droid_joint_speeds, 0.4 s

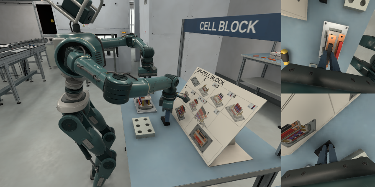R joints 72 59 -84 97 -100 81 -116, 464 -321 34, 0 0 -100, -44 -90 0, 8. L joints 97 -2 -99 84 -82 82 -8, 406 -95 129, 0 0 -100, -100 3 0, 11. Torso joints 429. Base. Camera 208 -950 484, 16 89 -42, 98 -18 -1

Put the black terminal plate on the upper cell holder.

[0.00, 0.00, 0.00, 0.00, 0.00, 0.00, 0.00, 1.00, -0.06, -0.06, -0.05, -0.06, -0.05, -0.05, 0.06, 1.00, 0.000, 0.000, 0.000, 0.000]
